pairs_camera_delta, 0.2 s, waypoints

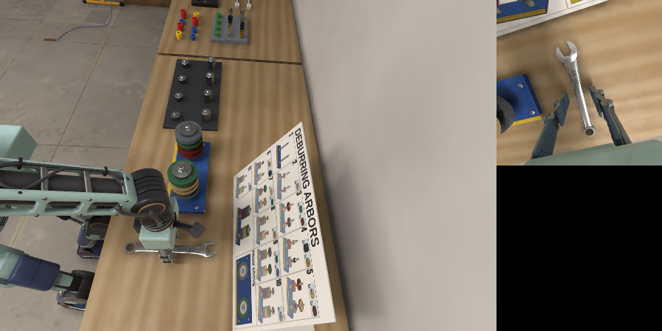R -196 204 721, -8 55 83, 2 83 -55, 50. Base. Camera 758, 9 -55 -83

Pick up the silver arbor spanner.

position x=-2 y=+5 z=+9 rotation rx=+0.0 ry=+0.1 rz=-0.1 | base forward=+0 left=+0 turn_left=+0.0
